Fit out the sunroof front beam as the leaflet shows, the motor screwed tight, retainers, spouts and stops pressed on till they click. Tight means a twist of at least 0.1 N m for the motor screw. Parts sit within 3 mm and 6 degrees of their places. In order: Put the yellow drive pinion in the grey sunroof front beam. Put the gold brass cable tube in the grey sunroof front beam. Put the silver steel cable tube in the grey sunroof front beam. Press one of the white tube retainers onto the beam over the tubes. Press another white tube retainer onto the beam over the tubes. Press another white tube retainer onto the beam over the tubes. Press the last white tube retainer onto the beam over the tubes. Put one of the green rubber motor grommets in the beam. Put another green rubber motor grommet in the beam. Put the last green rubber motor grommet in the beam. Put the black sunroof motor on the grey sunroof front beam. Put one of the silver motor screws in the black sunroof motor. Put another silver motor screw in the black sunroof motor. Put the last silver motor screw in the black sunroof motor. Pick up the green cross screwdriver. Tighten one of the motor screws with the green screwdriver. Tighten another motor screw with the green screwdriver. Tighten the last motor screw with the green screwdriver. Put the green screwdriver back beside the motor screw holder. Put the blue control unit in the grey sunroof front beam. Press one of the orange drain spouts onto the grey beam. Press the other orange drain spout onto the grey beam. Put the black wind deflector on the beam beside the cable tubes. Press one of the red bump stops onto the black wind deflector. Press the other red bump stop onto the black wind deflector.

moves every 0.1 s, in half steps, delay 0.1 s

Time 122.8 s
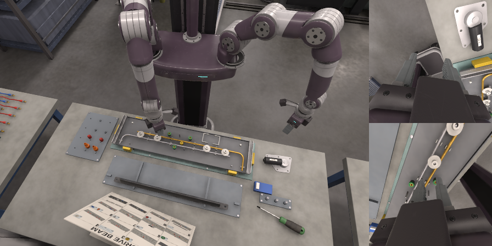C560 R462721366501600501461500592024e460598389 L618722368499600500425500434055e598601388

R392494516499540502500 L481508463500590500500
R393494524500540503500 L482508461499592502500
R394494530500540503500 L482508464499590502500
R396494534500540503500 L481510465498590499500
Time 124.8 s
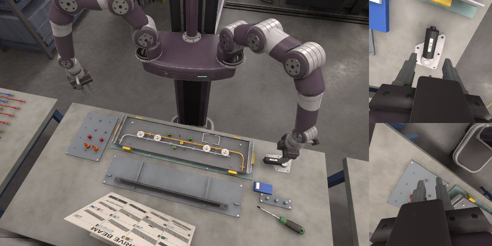C560 R369716422501600499585500552024e400597430 L604731338500600501514499599055e586615368

R487498517
hold
hold
hold
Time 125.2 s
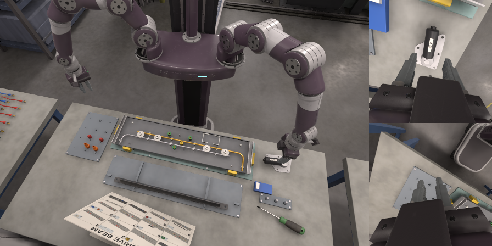C560 R366715425500600500587500549024e399597432 L605731338500600501514499599055e586615368

hold
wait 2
R503500502
hold
hold
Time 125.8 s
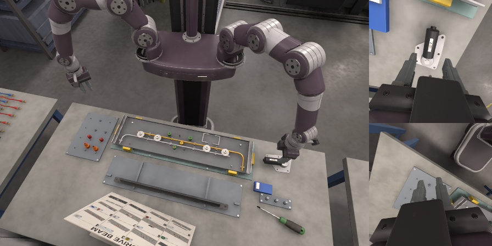C560 R367716425500600500587500549024e399597432 L605731338500600501514499599055e586615368

hold
L500520503
L500542500
L500558500
L500564500
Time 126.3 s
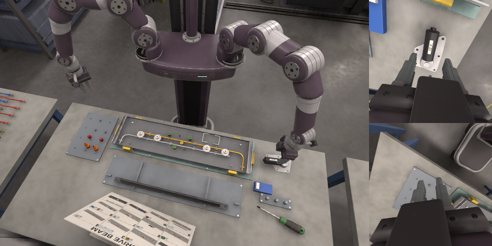C560 R366716425500600500587500549024e399597432 L604735338500600501514499599055e586619367

L500560500
L499548502
L500534503
L500522503
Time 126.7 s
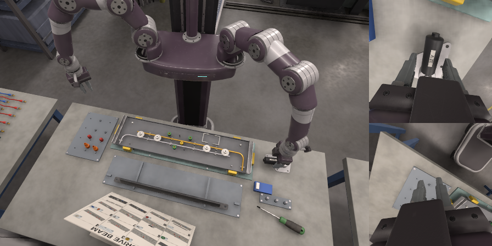C560 R367716425500600500587500549024e399597432 L604749337500600501514499599055e588631365

L500510503
hold
hold
L500498500498500499460
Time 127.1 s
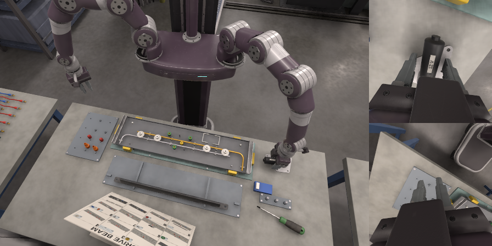C560 R367716425500600500587500549024e399597432 L604752337500600501514499599055e588633365

L500498500498500499460
L500498503500500500460
L500498503499500502490
L500498503499500502490
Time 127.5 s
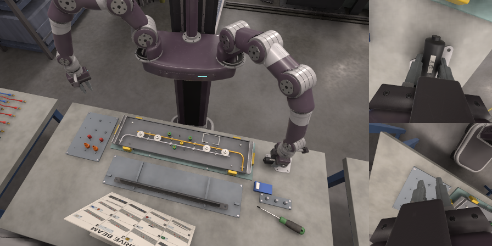C560 R367716425500600500587500549024e399597432 L604752337500600500514500599034e588633365

R500498503 L500498503500500500490
hold
hold
hold
hold
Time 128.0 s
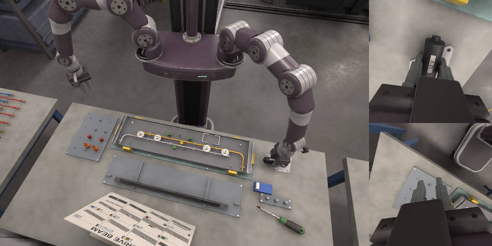C560 R367715425500600500587500549024e399597432 L604752338500600500514500599034e588633365

hold
hold
L500498500
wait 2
L500474500
L500448500
L498422499500498500500
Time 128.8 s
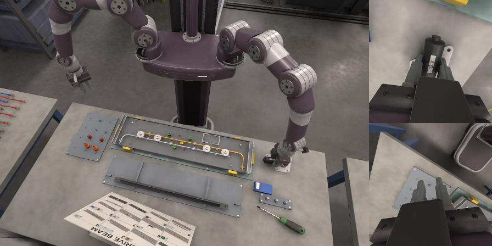C560 R367715425500600500587500549024e399597432 L604750337500600500514500599034e588632365

L490406503
L463416512
L431440520500502500500
L411468527502504501500
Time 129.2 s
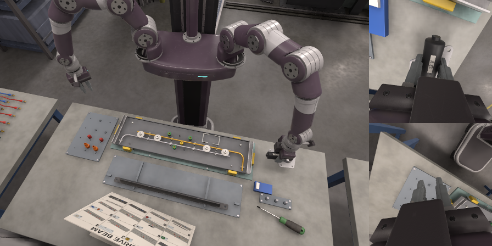C560 R367715425500600500587500549024e399597432 L601733338500600500513500599034e584615367

L401488530
L398496530500502500500
L397496532
L396496534502502501500
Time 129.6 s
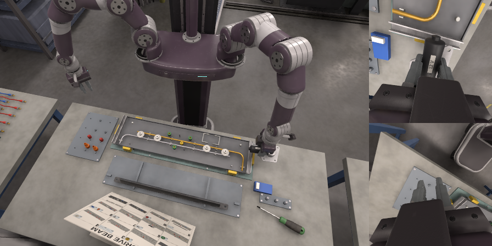C560 R366716425500600500587500549024e399597432 L579730344501600500516500599034e571607367

L399496533500504503500
L397496532
L398496530500502500500
L397496532
